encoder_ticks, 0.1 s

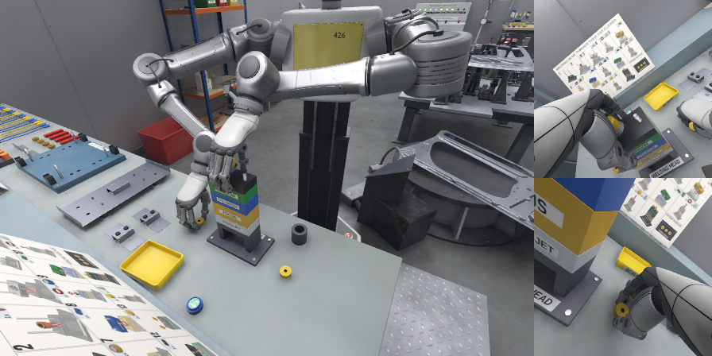R joints 56 66 -95 117 17 -64 109, 590 -303 16, 0 0 -100, 97 -26 0, 20, tips 16 33 133, 25 68 135, 6 70 135, -11 63 132. L joints 88 23 -83 103 49 -78 91, 618 -158 227, 0 0 -100, -97 25 0, 67, tips 12 -10 134, 25 -93 136, 7 -93 136, -12 -92 132. Torso joints 829. Base. Camera 1070 83 570, -78 -26 -57, -30 95 -4
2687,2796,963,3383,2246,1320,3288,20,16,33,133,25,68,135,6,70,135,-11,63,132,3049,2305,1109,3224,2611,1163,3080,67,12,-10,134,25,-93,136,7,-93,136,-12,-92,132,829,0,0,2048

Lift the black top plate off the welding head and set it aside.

2687,2797,963,3384,2247,1319,3288,7,16,32,133,25,69,135,6,71,135,-11,63,132,3048,2304,1108,3224,2610,1162,3081,53,13,-18,134,25,-85,136,7,-84,136,-12,-84,132,829,0,0,2048
